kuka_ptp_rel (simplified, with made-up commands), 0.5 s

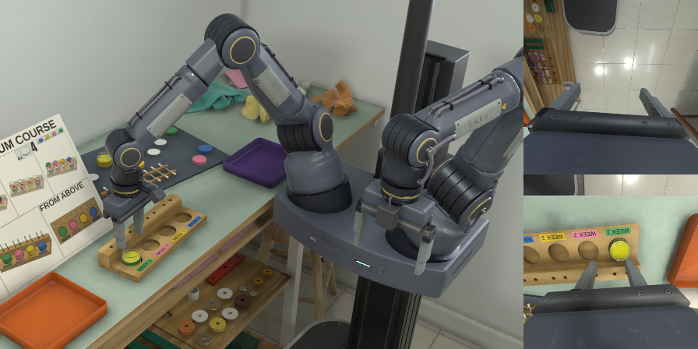R joints -8 39 -38 90 5 49 56, 488 -366 67, 0 0 -100, 99 16 0, 52. L joints -13 8 1 100 -20 78 20, 396 205 264, 0 0 -100, 0 100 0, 110. Torso joints 504. Base. Camera 1292 570 977, -69 -50 -52, -61 79 5

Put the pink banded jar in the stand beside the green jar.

R: PTP_REL {A1 10.13, A2 -10.14, A3 -2.29, A4 7.32, A5 -2.41, A6 -2.14, A7 -13.59}
R: GRIP(57.8)
L: PTP_REL {A1 0.04, A2 0.07, A3 -0.03, A4 -0.06, A5 0.01, A6 -0.02, A7 -0.06}
